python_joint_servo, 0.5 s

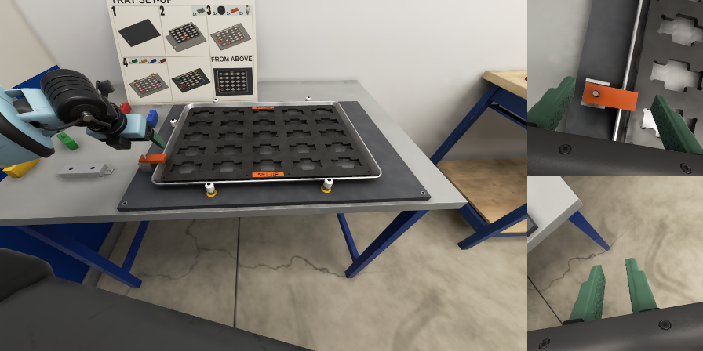R joints 25 73 25 125 -112 96 37, 436 -488 140, 48 -12 -87, -22 -98 1, 24. L joints 111 75 -81 112 -115 76 54, 541 434 93, 48 14 -86, 26 -97 -1, 83. Torso joints 404. Base. Camera 192 17 432, 66 15 -73, 22 -98 0
right.servo_j([0.438, 1.279, 0.442, 2.177, -1.946, 1.676, 0.641])
right.gripper.move(0.024)
left.servo_j([1.946, 1.311, -1.420, 1.961, -1.999, 1.322, 0.943])
left.gripper.move(0.083)
torso.move(0.404)
base.move(0.000, 0.000, 0.000)

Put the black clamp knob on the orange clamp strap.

right.servo_j([0.444, 1.289, 0.429, 2.176, -1.943, 1.669, 0.648])
left.servo_j([1.950, 1.310, -1.414, 1.953, -1.991, 1.329, 0.934])
base.move(0.003, 0.003, 0.003)
